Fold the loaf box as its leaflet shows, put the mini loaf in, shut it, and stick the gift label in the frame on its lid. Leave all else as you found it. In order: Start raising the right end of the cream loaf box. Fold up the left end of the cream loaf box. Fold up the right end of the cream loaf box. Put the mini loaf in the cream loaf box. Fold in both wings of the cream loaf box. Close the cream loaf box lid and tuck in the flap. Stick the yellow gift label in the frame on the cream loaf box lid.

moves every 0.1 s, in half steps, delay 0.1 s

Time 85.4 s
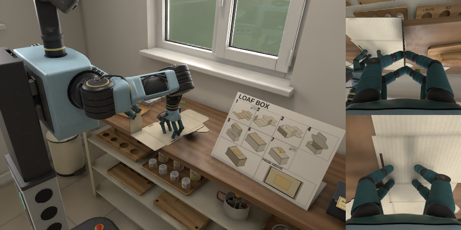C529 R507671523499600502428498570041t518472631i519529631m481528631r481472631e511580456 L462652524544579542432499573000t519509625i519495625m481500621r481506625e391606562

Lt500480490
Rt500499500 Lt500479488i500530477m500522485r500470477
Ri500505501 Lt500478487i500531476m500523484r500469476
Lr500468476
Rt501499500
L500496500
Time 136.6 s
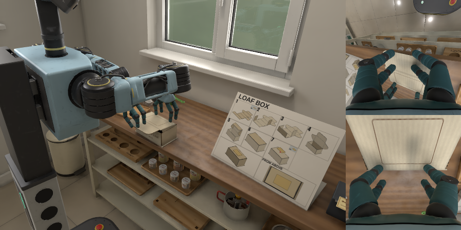C529 R499652532499600502427498568081t519451631i519548631m481549631r481451631e509579458 L468648500539590481439541568034t518525631i519475631m481475631r481526631e393596565

R504510500
R504510500 L495500493
L490500487500502500500r500502500
Rt499500501i500500501 L486504482r500501500
R502508498 L482512480
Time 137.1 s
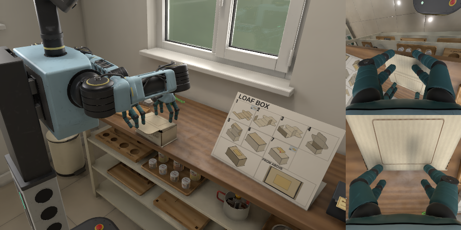C529 R500653532499600502427498568081t519451631i519549631m481549631r481451631e508579458 L466648499539590481439541568034t518525631i519475631m481475631r481527631e393596565

L484524484
Rt499500500 L489536489r500499500
L498542496
Rt499502500i500495500m500495500r500505500 L502542502r500498500
Rt500506500i500489500m500489500r500511500 L502532502
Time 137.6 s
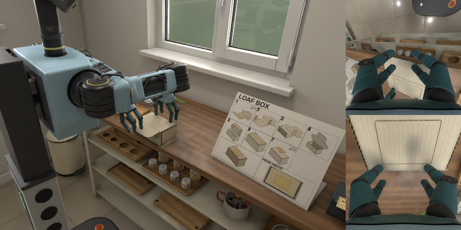C529 R500653532499600502427498568081t519451631i519549631m481547631r481453631e508579458 L464654497539590481439541568034t518525631i519475631m481475631r481525631e392599564

Rt500510500i500484500m500485500r500515500
Rt500508500i500488500m500491500r500509500
Rt500504500i500493500m500499500r500501500
Rt500500501i500498500m500505500r500495500 Lr500503502
Rt500499500i500501500m500507500r500493500
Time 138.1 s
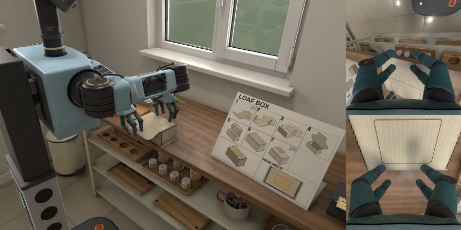C529 R500653533499600502427498568070t519456631i519543631m481538631r481462631e508579458 L464656497539590481439540568034t518525631i519475631m481475631r481523630e392600564

Rt500498500i500502500m500507500r500493500 L502504498r500504502
Rt500497500i500503501 L502512500
Rm500504500r500496500 L504524502r500505501
Ri500504500 L506532503r500506501
Rm500502500r500498500 L508534503
